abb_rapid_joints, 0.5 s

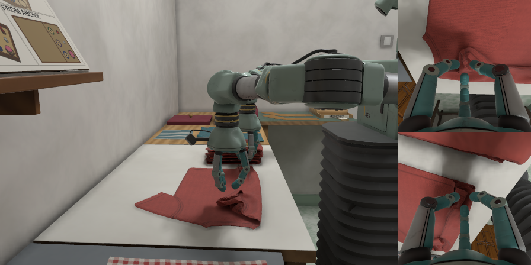R joints 95 31 -96 108 -119 103 59, 467 -120 58, 0 0 -100, -97 26 0, 24, tips 0 -20 146, 17 10 147, -17 10 147. L joints 99 36 -101 93 -115 101 -35, 535 198 72, 0 0 -100, 51 -86 0, 23, tips 0 20 146, 17 -10 147, -17 -10 147. Torso joints 248. Base. Camera 534 1020 368, 8 -98 -20, -100 -8 -2
T_ROB_R: MoveAbsJ [95.0,31.5,-96.3,107.7,-119.2,102.9,58.8], vmax, fine, tool0;
T_ROB_R: g_MoveTo 23.6;
T_ROB_R: Set_thumb [0.0,-19.8,146.5];
T_ROB_R: Set_index [17.5,9.9,146.7];
T_ROB_R: Set_middle [-17.0,9.6,146.9];
T_ROB_L: MoveAbsJ [98.9,36.4,-100.8,93.1,-114.8,101.1,-35.2], vmax, fine, tool0;
T_ROB_L: g_MoveTo 23.4;
T_ROB_L: Set_thumb [0.0,19.9,146.4];
T_ROB_L: Set_index [17.0,-9.7,146.6];
T_ROB_L: Set_middle [-17.0,-10.0,146.5];
Set_torso [248.2];
Set_base [0.0,0.0,0.0];

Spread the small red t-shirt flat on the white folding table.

T_ROB_R: MoveAbsJ [91.7,31.5,-97.2,108.6,-121.7,100.5,61.0], vmax, fine, tool0;
T_ROB_R: g_MoveTo 24.0;
T_ROB_R: Set_thumb [0.0,-19.5,147.1];
T_ROB_R: Set_index [17.6,9.5,147.0];
T_ROB_R: Set_middle [-17.4,9.6,147.0];
T_ROB_L: MoveAbsJ [95.3,37.1,-101.1,95.5,-116.7,98.0,-31.8], vmax, fine, tool0;
T_ROB_L: g_MoveTo 23.9;
T_ROB_L: Set_thumb [0.0,20.1,146.4];
T_ROB_L: Set_index [16.9,-9.7,146.3];
T_ROB_L: Set_middle [-18.0,-10.6,146.6];
Set_base [-0.1,0.0,0.0];
